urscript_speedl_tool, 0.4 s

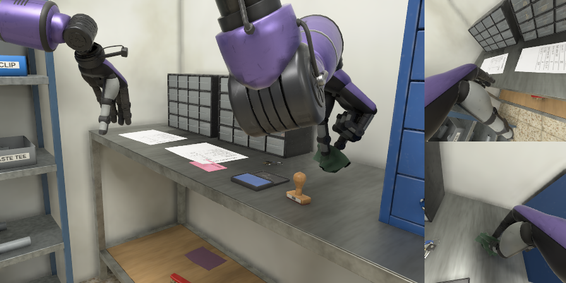R 361 231 950, -16 99 1, 97 16 20, 0, tips 26 68 216, 29 95 218, 12 79 110, -18 75 98, -39 74 89. L -348 197 1160, 0 100 0, -11 0 -99, 168, tips 26 19 216, 37 -182 218, 7 -183 219, -22 -184 213, -49 -181 180. Camera 1207, 0 22 98, 100 -1 0

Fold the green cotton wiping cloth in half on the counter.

speedl(in_tool([-0.010, 0.029, 0.034, 0.18, 0.01, 0.31]), a=5) # right
rq_move(255) # right
set_thumb([0.000, 0.000, 0.000]) # right
set_index([0.000, 0.000, 0.000]) # right
set_middle([0.000, 0.000, 0.000]) # right
set_ring([0.000, 0.000, 0.000]) # right
set_little([0.000, 0.000, 0.000]) # right
speedl(in_tool([0.000, 0.000, 0.000, 0.00, 0.00, 0.00]), a=5) # left
rq_move(0) # left
set_thumb([0.000, 0.000, 0.000]) # left
set_index([0.000, 0.000, 0.000]) # left
set_middle([0.000, 0.000, 0.000]) # left
set_ring([0.000, 0.000, 0.000]) # left
set_little([0.000, 0.000, 0.000]) # left
